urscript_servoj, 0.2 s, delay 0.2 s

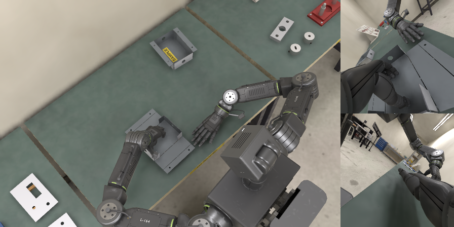R joints 25 74 -56 117 126 -44 -81, 329 -181 836, -5 37 -93, 6 93 37, 24, tips 46 87 63, 22 118 85, 4 129 86, -15 122 82, -34 104 71. L joints 75 32 -89 99 90 -50 -23, 469 -9 884, 0 -1 -100, -9 100 -1, 60, tips 12 -2 104, 17 -75 105, 3 -74 105, -10 -76 102, -23 -78 91. Torso joints 704. Base. Camera -41 461 2469, 31 -34 -89, -75 -66 -1
servoj([0.4308, 1.2908, -0.9860, 2.0350, 2.2034, -0.7755, -1.4205]) # right
rq_move(181) # right
set_thumb([0.046, 0.087, 0.063]) # right
set_index([0.022, 0.118, 0.085]) # right
set_middle([0.004, 0.129, 0.086]) # right
set_ring([-0.015, 0.122, 0.082]) # right
set_little([-0.034, 0.104, 0.071]) # right
servoj([1.3024, 0.5553, -1.5527, 1.7242, 1.5639, -0.8676, -0.3996]) # left
rq_move(65) # left
set_thumb([0.012, -0.002, 0.104]) # left
set_index([0.017, -0.075, 0.105]) # left
set_middle([0.003, -0.074, 0.105]) # left
set_ring([-0.010, -0.076, 0.102]) # left
set_little([-0.023, -0.078, 0.091]) # left
set_torso([0.704])
set_base([0.000, 0.000, 0.0000])

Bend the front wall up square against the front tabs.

servoj([0.4928, 1.1710, -1.0191, 1.9649, 2.1157, -0.8870, -1.3427]) # right
set_thumb([0.046, 0.087, 0.062]) # right
set_index([0.022, 0.120, 0.082]) # right
servoj([1.2783, 0.5516, -1.5643, 1.7034, 1.5593, -0.8536, -0.4222]) # left
rq_move(72) # left
set_thumb([0.012, -0.005, 0.105]) # left
set_torso([0.703])
set_base([0.000, 0.000, -0.0001])
